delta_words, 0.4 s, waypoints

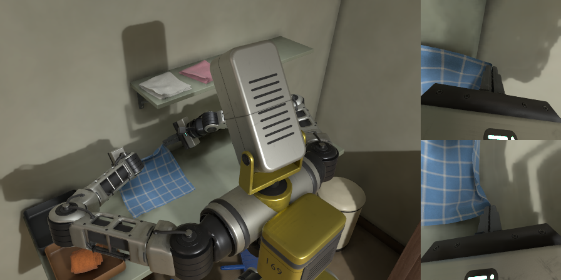R -168 806 1056, -82 56 15, -44 -77 46, 2. L -339 809 923, -48 59 65, -38 -81 45, 2. Base. Camera 917, 0 60 80, 100 0 0

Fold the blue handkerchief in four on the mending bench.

R left 5 away 6 tipaway 0 close 2 L left 5 away 7 tipaway 0 close 2
